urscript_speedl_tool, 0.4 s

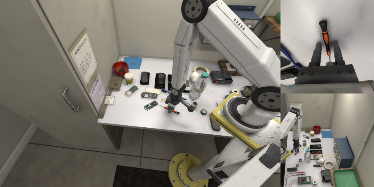R 183 664 395, 0 100 0, -48 0 -88, 27. Camera 679, 0 79 61, 100 0 0

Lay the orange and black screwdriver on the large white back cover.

speedl(in_tool([0.000, 0.001, 0.005, 0.00, 0.00, 0.00]), a=5)
rq_move(253)
